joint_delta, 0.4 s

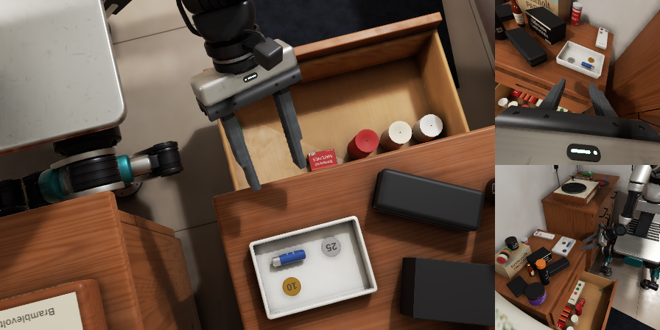R joints 20 58 3 106 77 -47 152, 482 -343 598, 11 -76 -64, -97 -22 9, 60. Torso joints 10. Camera 412 -449 1376, 4 15 -99, 97 -25 0

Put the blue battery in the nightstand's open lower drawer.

R549514483426560503494500
